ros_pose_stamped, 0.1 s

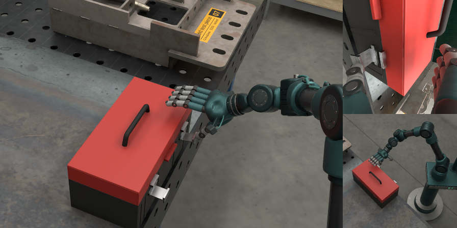R 75 -631 179, 57 -57 -60, 43 -42 80, 126, tips 0 -78 144, 35 74 147, 12 74 147, -12 74 147, -35 74 147. Camera 584 232 1120, -34 -64 -69, -92 39 9
pose: {position: {x: 0.0748, y: -0.6305, z: 0.1795}, orientation: {x: 0.825, y: 0.344, z: 0.170, w: 0.415}}
gripper: {position: 0.1261}
thumb: {thumb_x: 0.0000, thumb_y: -0.0778, thumb_z: 0.1436}
index: {index_x: 0.0345, index_y: 0.0738, index_z: 0.1467}
middle: {middle_x: 0.0115, middle_y: 0.0737, middle_z: 0.1467}
ring: {ring_x: -0.0115, ring_y: 0.0737, ring_z: 0.1467}
little: {little_x: -0.0345, little_y: 0.0737, little_z: 0.1467}

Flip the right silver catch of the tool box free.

pose: {position: {x: 0.0740, y: -0.6296, z: 0.1617}, orientation: {x: 0.820, y: 0.342, z: 0.174, w: 0.424}}
thumb: {thumb_x: 0.0000, thumb_y: -0.0757, thumb_z: 0.1446}
index: {index_x: 0.0345, index_y: 0.0736, index_z: 0.1468}
middle: {middle_x: 0.0115, middle_y: 0.0736, middle_z: 0.1468}
ring: {ring_x: -0.0115, ring_y: 0.0736, ring_z: 0.1468}
little: {little_x: -0.0345, little_y: 0.0736, little_z: 0.1468}
